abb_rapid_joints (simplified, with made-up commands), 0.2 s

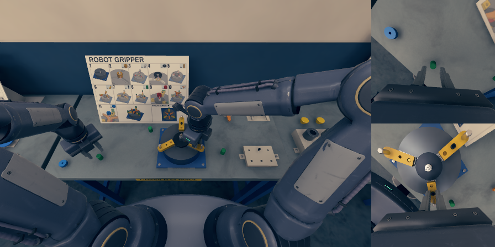R joints -13 27 26 115 -33 58 5, 343 -40 101, 0 0 -100, 82 -57 0, 13. L joints -25 12 -53 122 -12 43 26, 326 353 60, 0 0 -100, 70 -71 0, 35. Torso joints 502. Base. Head 0 54. Camera 45 1 646, 58 0 -81, 0 -100 0
T_ROB_R: MoveAbsJ [-13.4,26.9,26.4,115.2,-32.7,58.2,4.9], v10, fine, tool0;
T_ROB_R: g_MoveTo 12.5;
T_ROB_L: MoveAbsJ [-24.9,12.3,-53.0,121.5,-12.0,42.5,26.3], v10, fine, tool0;
T_ROB_L: g_MoveTo 34.9;
Set_torso [502.2];
Set_base [0.0,0.0,0.0];
Set_head [-0.1,54.5];

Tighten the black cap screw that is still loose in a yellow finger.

T_ROB_R: MoveAbsJ [-8.9,28.0,32.0,115.2,-35.2,59.7,-21.3], v150, fine, tool0;
